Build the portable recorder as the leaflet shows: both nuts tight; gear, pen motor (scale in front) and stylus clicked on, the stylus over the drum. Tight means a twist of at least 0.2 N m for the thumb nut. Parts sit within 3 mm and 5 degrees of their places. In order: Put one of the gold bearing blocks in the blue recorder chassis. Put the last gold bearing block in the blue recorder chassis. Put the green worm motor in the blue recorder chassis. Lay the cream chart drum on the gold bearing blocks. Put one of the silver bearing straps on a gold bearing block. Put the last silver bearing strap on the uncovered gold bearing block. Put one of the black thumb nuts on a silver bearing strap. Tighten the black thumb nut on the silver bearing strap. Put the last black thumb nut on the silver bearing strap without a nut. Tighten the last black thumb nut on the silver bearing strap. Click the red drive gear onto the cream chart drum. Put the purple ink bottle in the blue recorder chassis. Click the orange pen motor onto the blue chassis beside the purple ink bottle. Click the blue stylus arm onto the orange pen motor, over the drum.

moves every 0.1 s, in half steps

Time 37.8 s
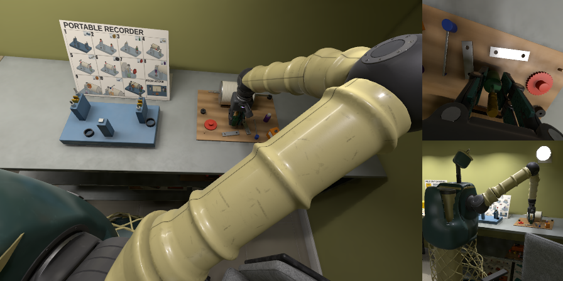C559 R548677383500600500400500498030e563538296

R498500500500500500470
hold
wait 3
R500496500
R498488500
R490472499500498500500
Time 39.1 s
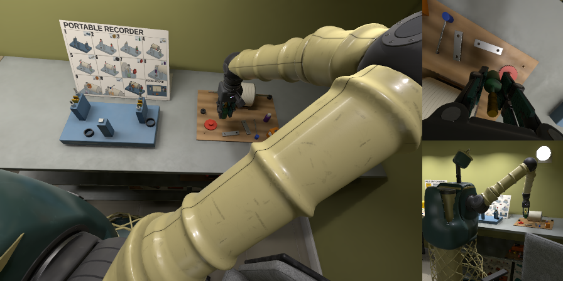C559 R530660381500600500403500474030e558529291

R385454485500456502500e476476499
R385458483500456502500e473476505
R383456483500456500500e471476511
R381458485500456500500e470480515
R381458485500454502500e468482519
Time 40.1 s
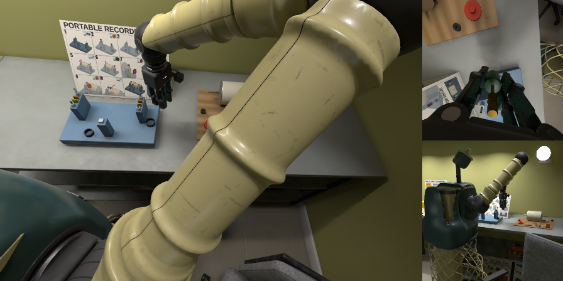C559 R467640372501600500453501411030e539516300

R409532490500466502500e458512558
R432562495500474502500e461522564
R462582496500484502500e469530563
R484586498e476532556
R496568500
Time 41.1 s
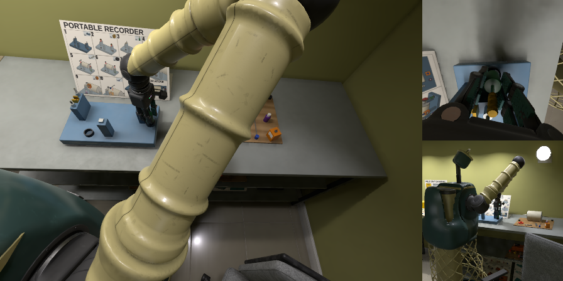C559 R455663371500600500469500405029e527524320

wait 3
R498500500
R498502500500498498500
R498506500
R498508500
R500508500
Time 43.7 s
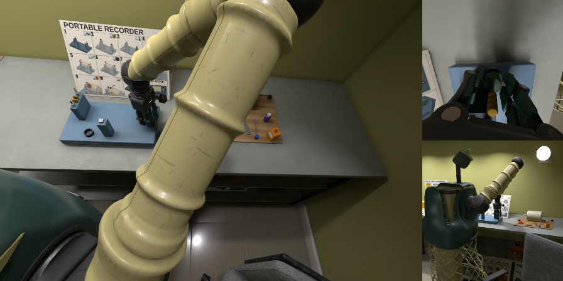C559 R455669371501600500470501405056e524525323

R500500500500500500540
R500500500500500500540
R500500500500500500529
hold
hold
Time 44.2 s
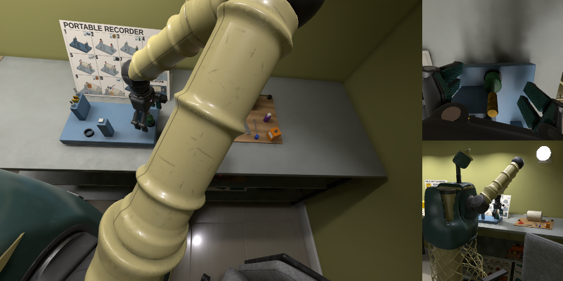C559 R455669371501600500470501405112e524525323

R498496500
R498492500
R504480500
R510460503
R525438513500498500500
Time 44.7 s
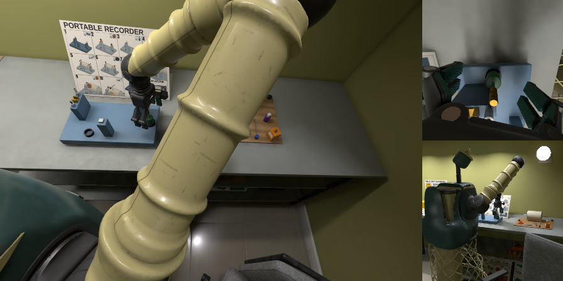C559 R456662371501600500470501405112e526523320

R546426523498496500500e556492450
R569432534498492500500e570506449
R592454546500490500500e573518456
R607474554500490500500e570530463
R613492556498490500500e563538475
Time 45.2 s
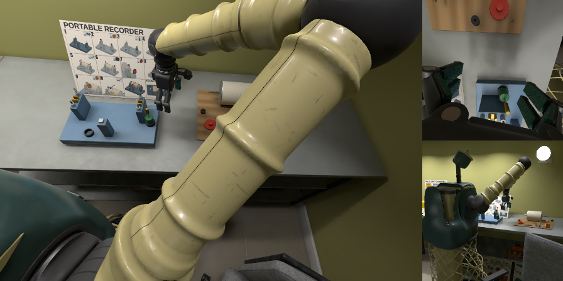C559 R479649383500600500478500403112e544526307

R613504556500490498500e556542482
R611510556500490498500e552542488
R613512554500488498500e547544489
R617512557500488498500
R617512557500490500500
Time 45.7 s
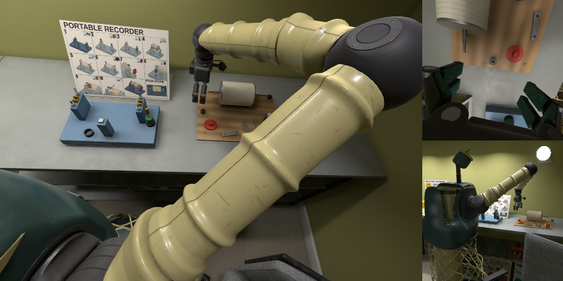C559 R510651398500600499488499401112e558538303

R616508559502490500500
R615508557502488498500e530544501
R613508554500488498500e525546507
R605510552500490498500e519542510
R593512548502492498500
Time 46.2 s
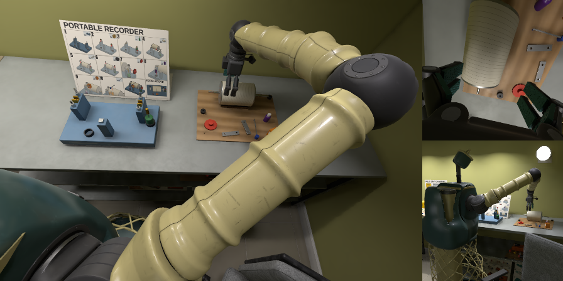C559 R540654413499600499498499400112e565550304

R574510538502494498500
R553506528502494498500
R530506517
R513504509
R504502504500500498500
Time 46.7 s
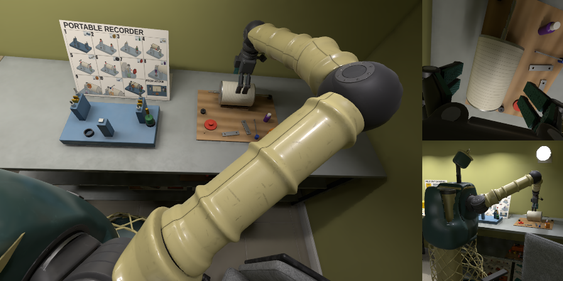C559 R550655418500600500501500400112e566555307

hold
hold
hold
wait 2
R498504500
R498512500
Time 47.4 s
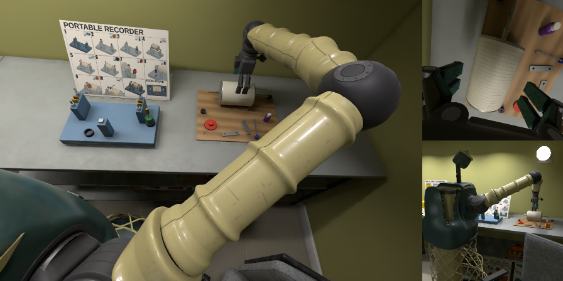C559 R550656418500600499501499400112e566555307

R498532502
R498554502e503526512
R498570502e504534517
R498574500e504534517
R498558500
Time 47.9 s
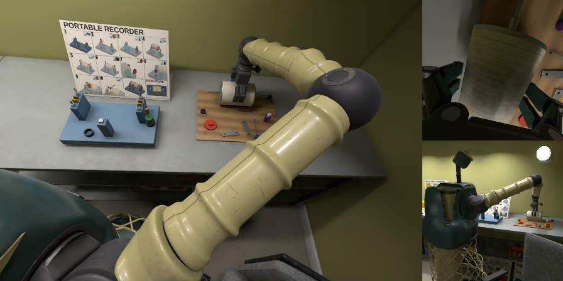C559 R550672419500600499502499400112e566562311

R498542500
R498522502
R498512500
hold
hold
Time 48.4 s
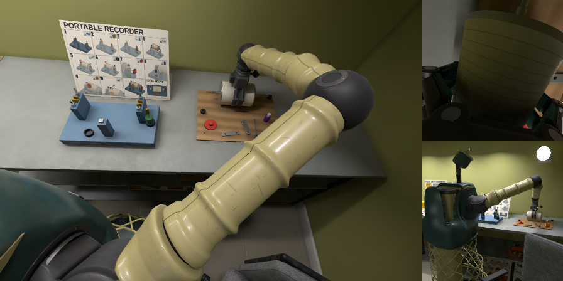C559 R550677418500600499501499400112e566565313

hold
R498498500500500500460
R498500500500500500460
R498500500500500500460
R500500502502500500490
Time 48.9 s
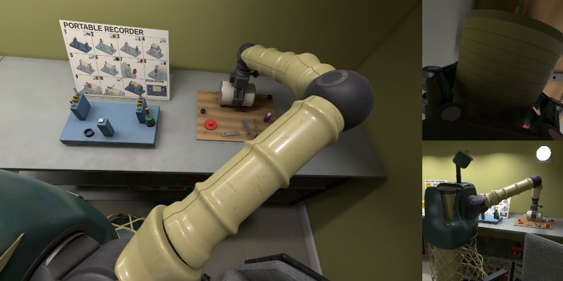C559 R550677418500600499501499400108e566565313

R500500502502500500490
R500500502500500500490
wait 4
R498496502
R498488502
R490468499
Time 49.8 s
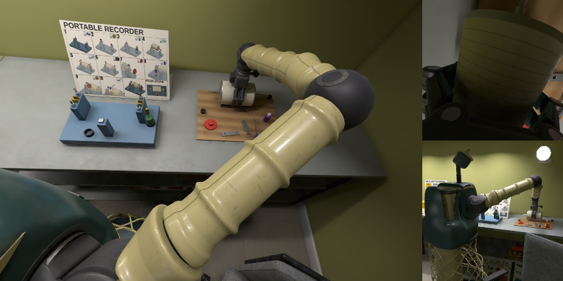C559 R550676419500600499501499400108e566564313

R477444493
R453426485e496460479
R430412480
R410422474
R397436471
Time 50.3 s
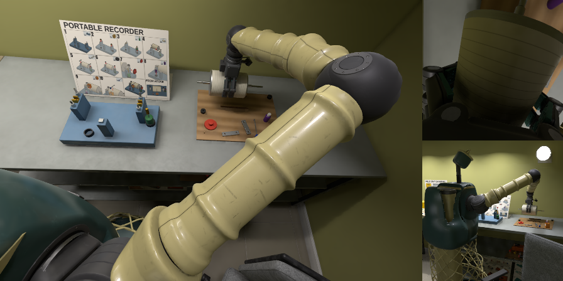C559 R533658414500600500501500400108e564552308

R387450466e474454495
R381456465e472456499
R381460465e467458504
R381458467e461456508
R381458467e459456510
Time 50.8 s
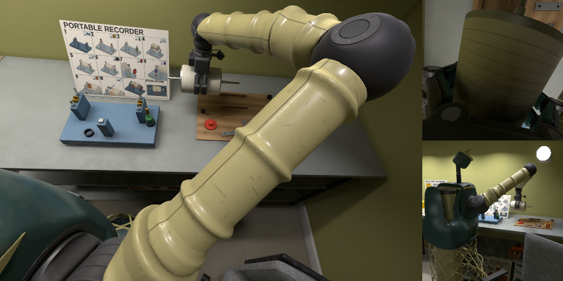C559 R502647404501600500501500400108e555540308

R381458467e455456511
R381460467e450458515
R381462467e448462514
R379462467e444462516
R379460465e440460516
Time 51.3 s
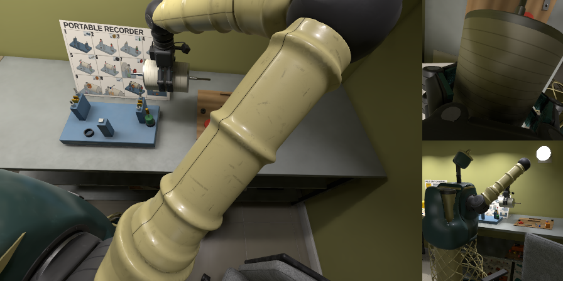C559 R470637395501600500501500400108e541528312

R381460465e440462516
R383462465e436464515
R381466465e432466515
R381474465e430470519
R381492467e425478526
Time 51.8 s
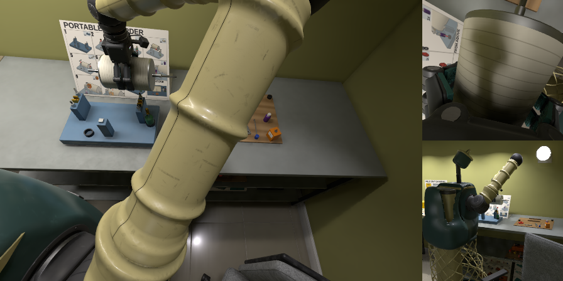C559 R439630386501600500501500400108e523518316

R387516468e422488534
R403548471500498502500e425502542
R422572477e431514547
R447584486e445524546
R469584493e457530544
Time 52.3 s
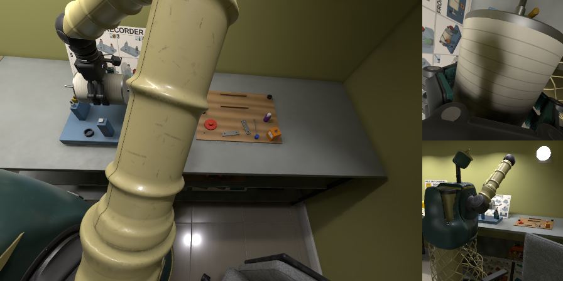C559 R417647380501600499502499400108e503519327

R486564496e472526533
R494542499e484518520
R498522500e491510511
R500508500e498504504
Re500502502
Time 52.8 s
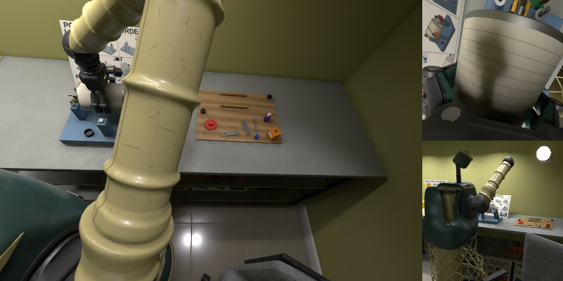C559 R416656380500600499502499400108e498523333

R500498498
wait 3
R500498500
R500502498
R498506498
R498506498
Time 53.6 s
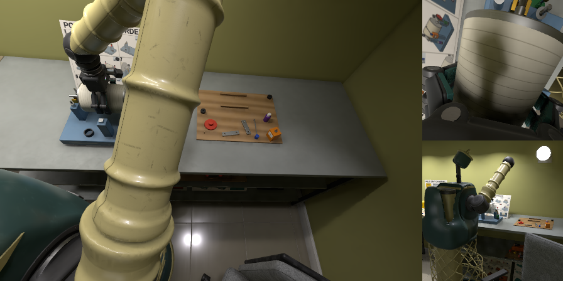C559 R416657379500600500502500400108e498524333

R498506500
R500508500
R500510500
R500508500
R500508500
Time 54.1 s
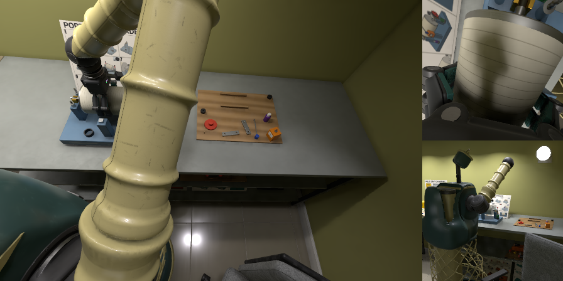C559 R416660379500600499502499400108e497525335

R500506500
R500504500
hold
hold
R500496500
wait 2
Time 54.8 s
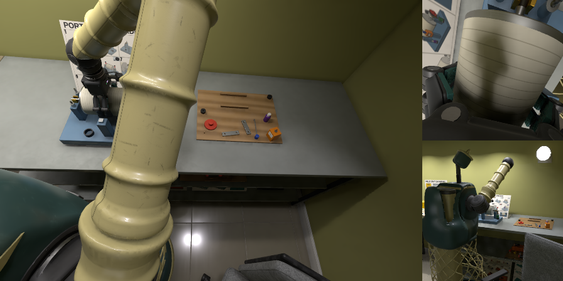C559 R416661379500600499502499400108e496525335

hold
R500500500500500500514
hold
hold
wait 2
R500498500
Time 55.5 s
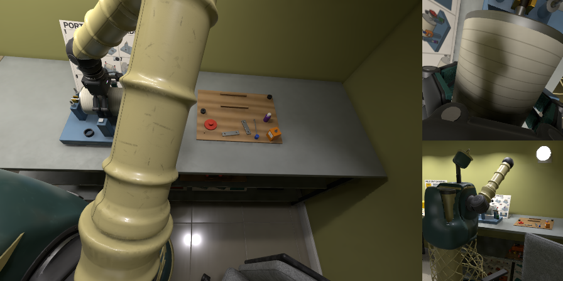C559 R416661379500600499502499400112e496525335

R500486500
R500462500
R502436498
R508412497e533466459
R525402497e548466451
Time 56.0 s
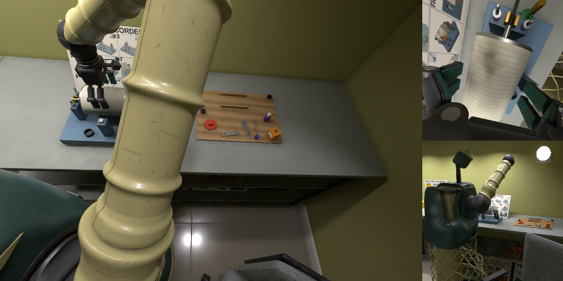C559 R418645379500600500502500400112e501520329

R551414495500498500500e564472447
R577440494500496500500e578484448
R602478491500496500500e588500453
R616512490498496500500e591512460
R618532489498496500500e588522465
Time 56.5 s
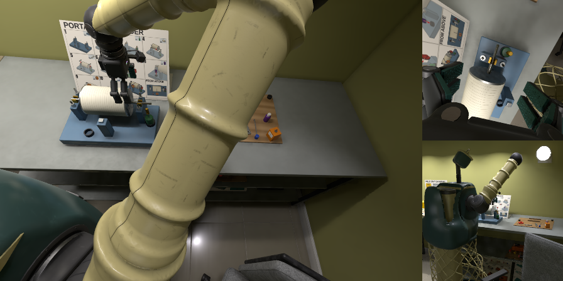C559 R442637377499600500505500400112e522517316

R618542491500496498500e584526465
R620544489500496498500e583530463
R620544489500496498500e581532460
R618542491500496498500e577532460
R618544489498496498500e573534458
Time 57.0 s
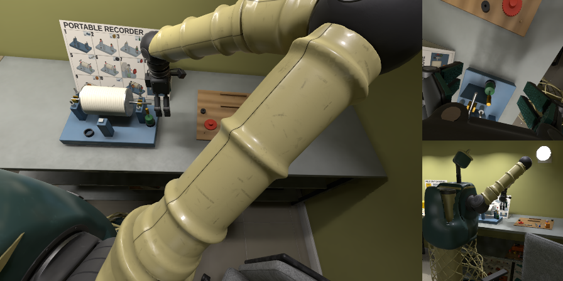C559 R474649374500600500510500400112e545526305

R620544489498496498500e571536453
R618542489500496498500e570538451
R620542489500496498500e568540449
R620544489500494498500e564542449
R620544489e560542448
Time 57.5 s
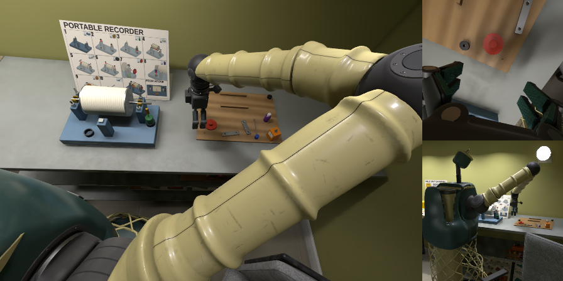C559 R507661371499600500514500401112e565537291

R618542491500496498500e554542450
R616540490500496498500e550542449
R612540490500496498500e546542451
R602536491500496498500e539538458
R585532493e530532465
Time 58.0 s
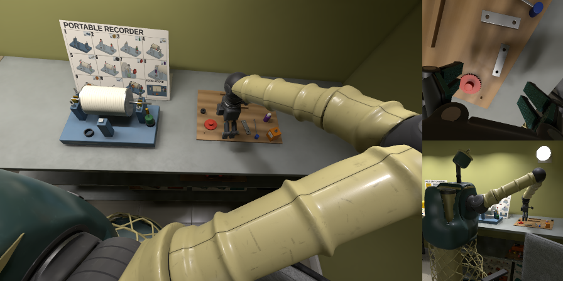C559 R536672369499600500518500402112e579549277

R559522496500498498500
R536516498
R516508500
hold
R500500500
hold
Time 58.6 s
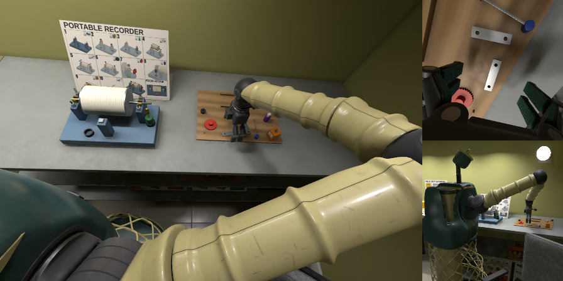C559 R543675368500600500518500402112e582553274

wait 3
R498498500500500500460
R498498500500500500460
R500500500500500500460
R500500500500500500460
R500500500500500500460
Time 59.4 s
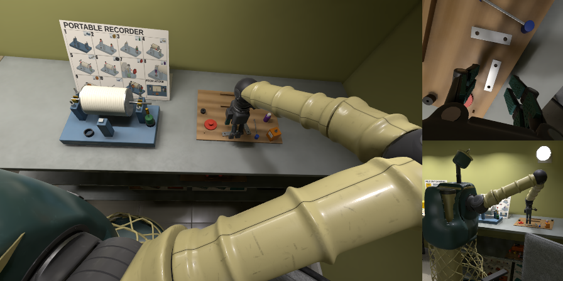C559 R544675368500600500518500402062e582553274

R498498500500500500476
hold
hold
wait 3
R498502502
R498508502
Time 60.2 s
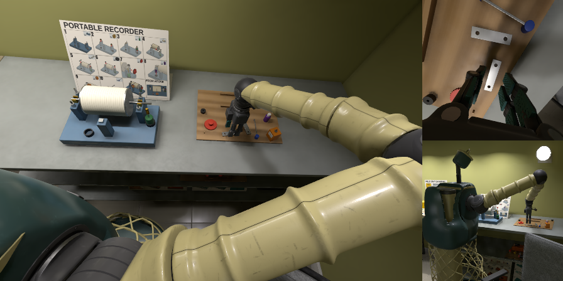C559 R543675368500600500518500402038e582553275

R500518502
R500526502
R498526500
R498520500
R498510500
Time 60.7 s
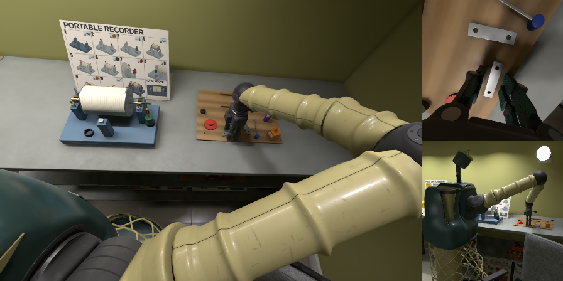C559 R543681369500600499518499402038e581554278

R500504500e504506498
Re504506496
hold
hold
hold
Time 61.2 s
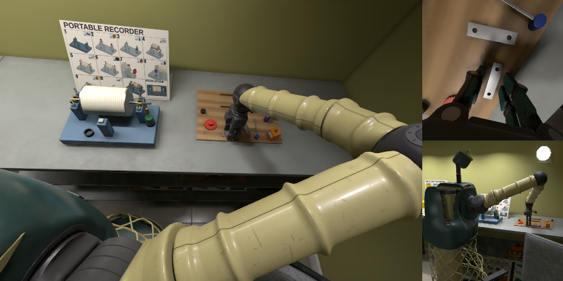C559 R544682369500600500518500402038e582555278

R498500500500500498462
R498500500
hold
hold
hold
hold
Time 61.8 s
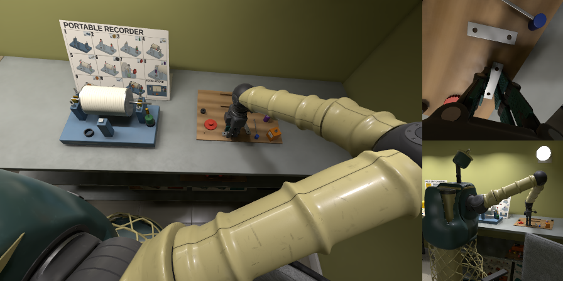C559 R543682369501600500518500402019e581555278

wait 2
R500494500
R498488500
R490472501500504500500
R475456503500510500500
R451442507500524500500e484468502
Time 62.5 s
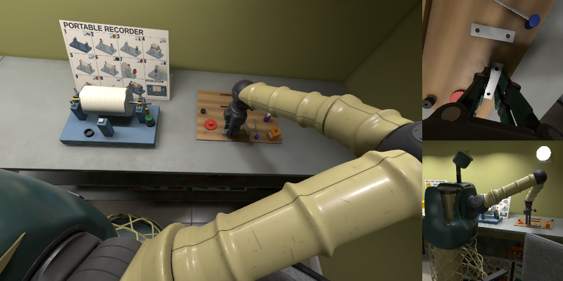C559 R541676369500600500515500401019e580552277

R427438508500536500500e470454517
R404444512500546500500e454442537
R390450514500556500500e440436550
R384454514500560502500e432436555
R382458513500560502500e423436556
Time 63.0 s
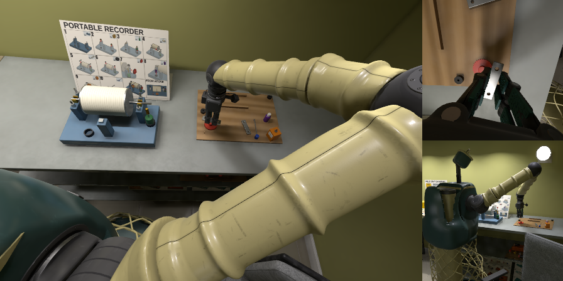C559 R516662372501600500470500404019e567536287

R380458513500560502500e418438555
R382460515500560502500e412440553
R382458515500560502500e406440548
R382458513500560502500e401442544
R382456513500560502500e395442539
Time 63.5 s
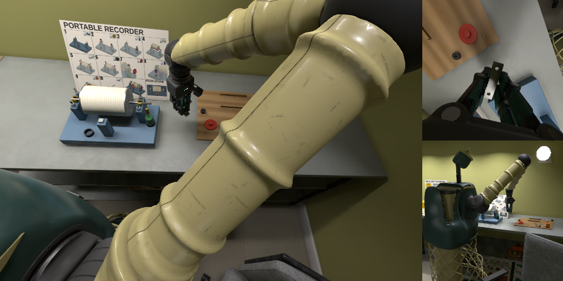C559 R484651375500600500424500435019e542519300

R382458513500560500500e394446533
R382460513500558500500
R388464514500556502500
R400472513500550502500
R416484511500542502500e418476517
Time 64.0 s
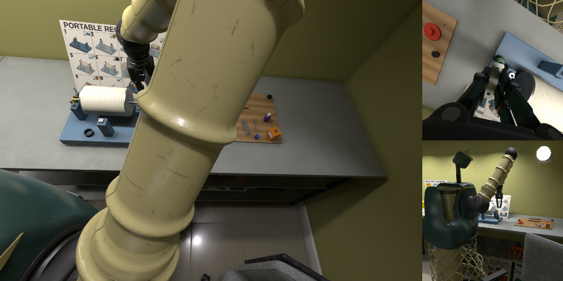C559 R454641379501600499402501482019e511506308

R443498510502530502500e444488516
R467506506502518502500e466496512
R488508503500508502500e487502509
R498506500e498504504
Re502502502
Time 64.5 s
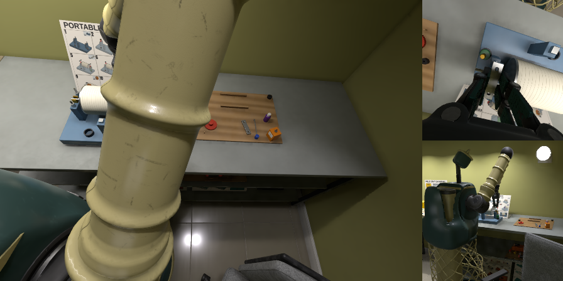C559 R446642380500600499400500498019e502504311

R500500500
hold
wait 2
R500502500
R500506500
R500510500
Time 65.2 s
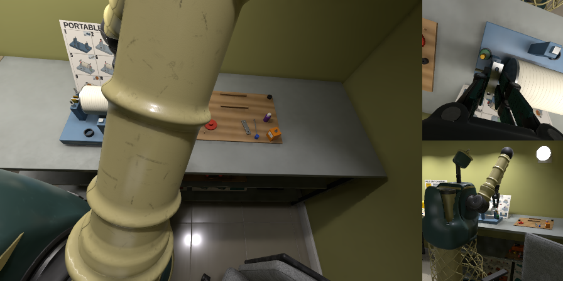C559 R446643380500600499400500498019e502505311

R500510500
R500510500
R498510500
R498510500
R500512500
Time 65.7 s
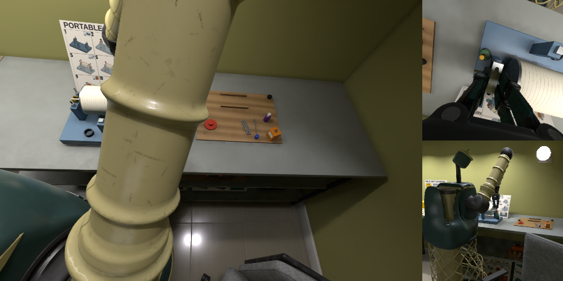C559 R446646380500600499400500498019e501505313

R500512500
R500510500
R500510500
R500510500
R500510500
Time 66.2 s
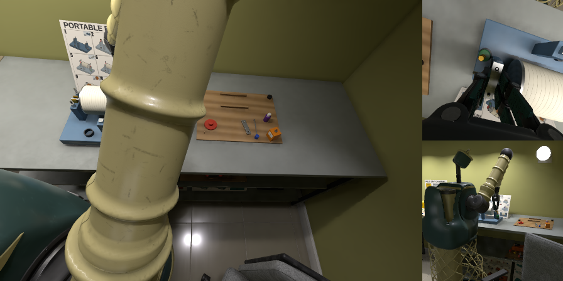C559 R446649380500600499400500498019e500506314

R500510500
R500508500
hold
hold
R500500500
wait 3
R500500500500500500514
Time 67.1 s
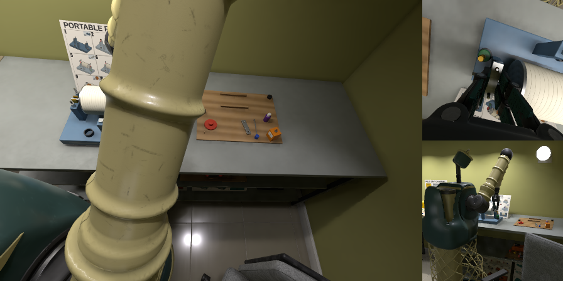C559 R446650380500600499400500498020e500507315

R500500500500500500506
hold
hold
R498498500
R498496500
